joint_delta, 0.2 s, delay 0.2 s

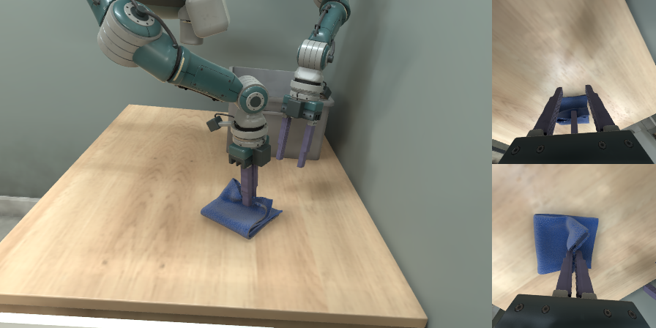R joints 52 9 -93 67 -118 61 -123, 307 0 44, -2 16 -99, -11 98 16, 5. L joints 78 38 -120 100 73 -48 -14, 302 134 101, 2 -14 -99, 99 12 0, 45. Torso joints 511. Camera 776 -546 447, -61 68 -41, 71 69 9

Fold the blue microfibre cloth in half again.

R491459497448501491491540
